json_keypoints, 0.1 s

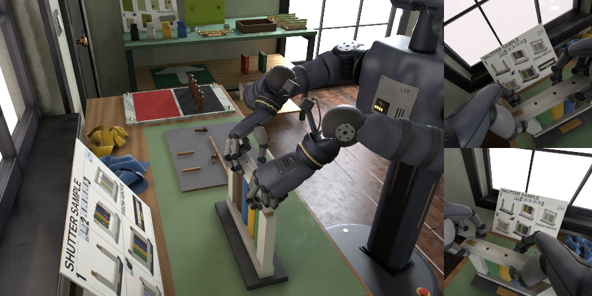R 624 11 228, 14 46 -88, 96 -29 1, 28, tips 15 27 124, 24 70 125, 7 70 125, -10 43 56, -22 42 51. L 660 125 228, -5 -20 -98, -96 28 -1, 28, tips 16 -24 124, 24 -67 125, 7 -67 125, -10 -42 56, -22 -42 51. Base. Camera 1043 583 718, -44 -73 -52, -86 52 0
{"right": {"points": [607.0, -44.5, 332.8, 601.4, 17.7, 227.5, 647.4, 3.7, 227.8], "thumb": [15.5, 26.8, 123.8], "index": [23.8, 69.7, 125.1], "middle": [6.6, 70.0, 125.0], "ring": [-10.2, 43.2, 55.8], "little": [-21.9, 42.3, 51.0]}, "left": {"points": [666.6, 149.1, 345.2, 637.3, 131.6, 227.7, 683.4, 118.0, 228.0], "thumb": [15.6, -23.6, 124.0], "index": [23.8, -66.6, 125.4], "middle": [6.7, -66.7, 124.9], "ring": [-9.7, -42.1, 56.1], "little": [-22.0, -42.1, 50.8]}, "base": [0.0, 0.0, 0.000]}

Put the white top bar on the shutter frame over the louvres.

{"right": {"points": [607.1, -44.5, 327.6, 608.5, 15.7, 222.4, 640.7, 5.8, 222.6], "thumb": [19.3, 53.7, 113.9], "index": [21.9, 55.8, 121.6], "middle": [5.8, 55.6, 119.9], "ring": [-10.3, 43.5, 55.6], "little": [-21.3, 41.5, 51.7]}, "left": {"points": [667.0, 148.7, 340.0, 644.8, 129.0, 222.6, 676.7, 119.6, 222.8], "thumb": [18.3, -51.4, 114.9], "index": [21.7, -51.4, 121.2], "middle": [5.9, -53.4, 119.8], "ring": [-9.8, -42.2, 56.0], "little": [-21.5, -41.7, 51.0]}}
